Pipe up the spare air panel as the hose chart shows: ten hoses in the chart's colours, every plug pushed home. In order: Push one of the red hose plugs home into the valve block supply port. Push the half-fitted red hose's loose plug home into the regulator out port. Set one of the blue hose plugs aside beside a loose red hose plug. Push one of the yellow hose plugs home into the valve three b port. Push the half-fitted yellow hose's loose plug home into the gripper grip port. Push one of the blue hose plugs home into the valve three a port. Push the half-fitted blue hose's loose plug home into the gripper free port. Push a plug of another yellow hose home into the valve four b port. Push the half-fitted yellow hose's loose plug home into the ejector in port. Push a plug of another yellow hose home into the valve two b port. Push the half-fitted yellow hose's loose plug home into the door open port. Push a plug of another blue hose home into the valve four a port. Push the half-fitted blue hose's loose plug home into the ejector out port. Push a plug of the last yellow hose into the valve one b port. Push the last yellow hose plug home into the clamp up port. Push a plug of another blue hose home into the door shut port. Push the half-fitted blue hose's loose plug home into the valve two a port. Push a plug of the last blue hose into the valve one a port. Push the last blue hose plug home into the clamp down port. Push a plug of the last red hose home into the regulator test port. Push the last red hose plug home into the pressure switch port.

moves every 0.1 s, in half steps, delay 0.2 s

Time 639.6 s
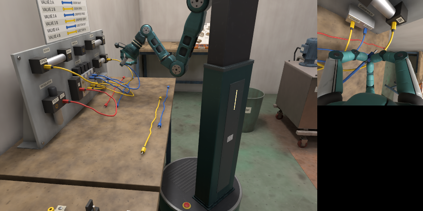C524 R446574574446571545536471589012t500484635i509505633m487508635e527574544

R469496487494468510500
R469496485494468510500
R472496484494470510500
R474498485494470510500
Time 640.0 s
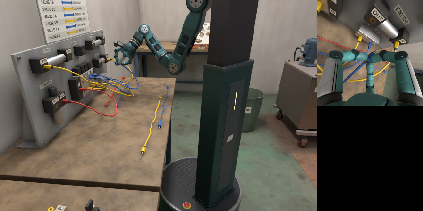C524 R438573571432568526515478596012t500484635i509505633m487508635e524572548

R470498488494472508500
R469500491494476508500
R466504494494482508500
R467508497498488506500
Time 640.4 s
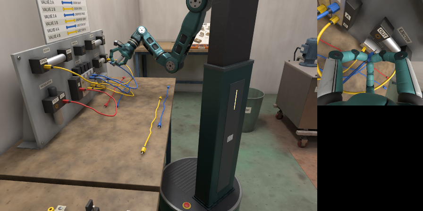C524 R431572567423564507494482598012t500484636i509505633m487508635e521570552

R472508499498492504500
R480508500
R488504502
hold
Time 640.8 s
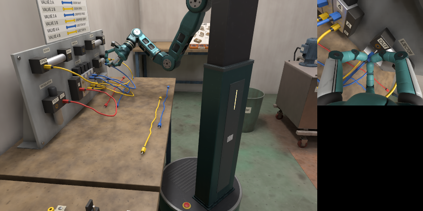C524 R424573566420560497485485598012t500484636i509505633m487508635e517568555

hold
hold
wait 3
R501500498500502496500
R500500496499502491500
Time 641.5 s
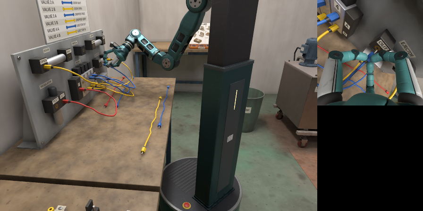C524 R423574566420560497485485598012t500484636i509505633m487508635e516568555

R494500498
R490500498
R491500501501500498500
R495500502
